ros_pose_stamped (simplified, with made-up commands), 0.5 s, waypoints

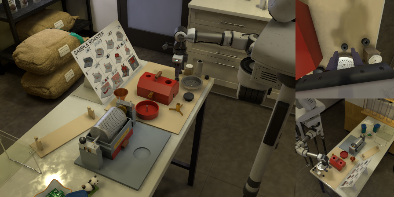R 677 -227 64, 0 0 -100, 26 -97 0, 38. Base. Camera 73 991 947, 43 -66 -62, -84 -55 0
pose: {position: {x: 0.6766, y: -0.2268, z: 0.0636}, orientation: {x: -0.991, y: -0.132, z: -0.001, w: 0.000}}
gripper: {position: 0.0382}
base: {forward: 0.0000, left: 0.0000, turn_left: 0.000}

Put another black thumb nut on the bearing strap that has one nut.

pose: {position: {x: 0.6778, y: -0.2260, z: 0.0236}, orientation: {x: -0.991, y: -0.131, z: 0.002, w: -0.002}}
base: {forward: 0.0002, left: 0.0000, turn_left: 0.000}
